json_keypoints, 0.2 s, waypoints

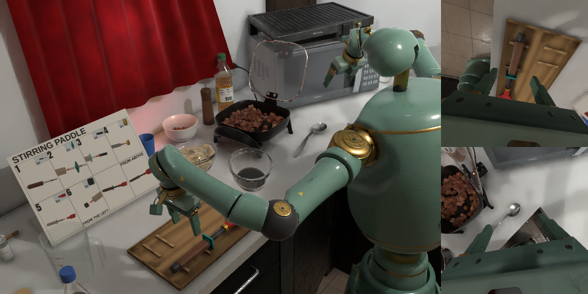R 436 -193 1145, 48 -12 -87, -26 -97 -1, 98. L 284 643 1042, 1 -12 -99, 99 14 -1, 70. Base. Camera -497 1090 1801, 69 -52 -51, -64 -77 -8
{"right": {"points": [378.2, -178.2, 1248.8, 451.2, -135.9, 1145.2, 420.5, -249.3, 1143.9]}, "left": {"points": [282.8, 656.9, 1160.8, 328.4, 649.1, 1041.2, 239.1, 636.1, 1042.1]}, "base": [0.0, 0.0, 0.000]}

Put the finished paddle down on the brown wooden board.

{"right": {"points": [378.8, -177.9, 1248.6, 451.9, -135.8, 1145.0, 421.1, -249.2, 1143.8]}, "left": {"points": [285.6, 644.5, 1184.8, 328.4, 650.2, 1064.1, 239.0, 637.6, 1065.6]}, "base": [-0.1, 0.2, 0.000]}
